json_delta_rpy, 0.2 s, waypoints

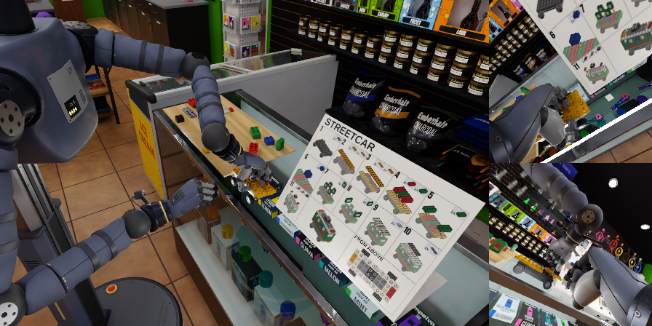R 452 -51 74, 78 37 -50, 45 21 87, 0, tips 21 44 80, 18 47 124, 6 43 74, -10 40 66, -22 39 60. L 561 10 44, 3 -5 -100, -88 -47 0, 15, tips 17 -26 106, 17 -68 108, 6 -44 68, -10 -41 61, -22 -40 55. Base. Camera 511 -748 674, 2 82 -58, 100 -3 0

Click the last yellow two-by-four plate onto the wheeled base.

{"right": {"position": {"x": 0.0, "y": 0.1, "z": 0.1}, "thumb": {"thumb_x": 0.2, "thumb_y": 0.8, "thumb_z": -0.4}, "index": {"index_x": -0.9, "index_y": 0.9, "index_z": 0.6}, "middle": {"middle_x": 0.0, "middle_y": 0.0, "middle_z": -0.1}, "ring": {"ring_x": -0.1, "ring_y": 0.1, "ring_z": -0.3}, "little": {"little_x": 0.1, "little_y": 0.0, "little_z": -0.1}}, "left": {"position": {"x": 2.1, "y": 4.1, "z": -2.0}, "rotation": {"roll": -2.6, "pitch": -2.9, "yaw": -0.4}, "grip": 0.12, "thumb": {"thumb_x": -0.2, "thumb_y": -0.9, "thumb_z": -0.3}, "index": {"index_x": 0.2, "index_y": 4.0, "index_z": -1.5}, "middle": {"middle_x": 0.0, "middle_y": 0.0, "middle_z": 0.2}, "ring": {"ring_x": 0.0, "ring_y": 0.2, "ring_z": 0.1}, "little": {"little_x": 0.2, "little_y": 0.0, "little_z": 0.0}}, "base": {"forward": 0.1, "left": 0.0, "turn_left": 0.0}}
